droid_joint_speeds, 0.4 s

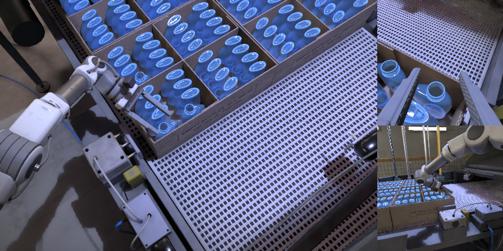R joints -29 78 19 45 -75 87 -55, 650 210 786, 38 -75 -54, -89 -46 0, 59. Torso joints 208. Camera 511 -175 1622, 22 36 -91, 82 -57 -2

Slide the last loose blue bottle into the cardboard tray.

[0.11, -0.59, 0.11, 0.82, 0.03, 0.06, 0.24, 0.00, -0.011]
